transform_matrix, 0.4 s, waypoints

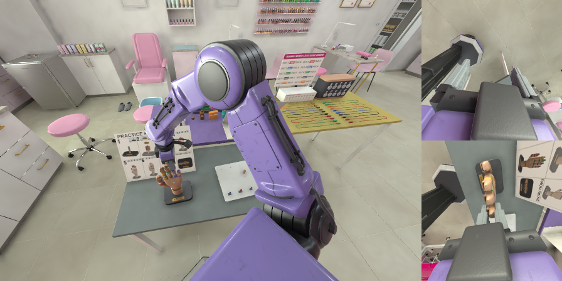R 503 -175 276, 0 0 -100, 87 -49 0, 17. L 298 439 369, 0 0 -100, 99 12 0, 94. Head -42 45. Camera 111 -54 801, 53 -47 -71, -67 -74 0
right matrix: 0.491 0.871 0.003 0.503 0.871 -0.491 -0.001 -0.175 0.000 0.003 -1.000 0.276; gripper: 0.017
left matrix: -0.119 0.993 -0.003 0.298 0.993 0.119 -0.002 0.439 -0.002 -0.003 -1.000 0.369; gripper: 0.094
head: -0.733 0.785

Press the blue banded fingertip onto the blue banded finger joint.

right matrix: 0.489 0.872 -0.002 0.502 0.872 -0.489 -0.006 -0.176 -0.006 0.001 -1.000 0.264; gripper: 0.000
left matrix: -0.119 0.993 -0.003 0.299 0.993 0.119 -0.002 0.439 -0.002 -0.003 -1.000 0.370
head: -0.720 0.789
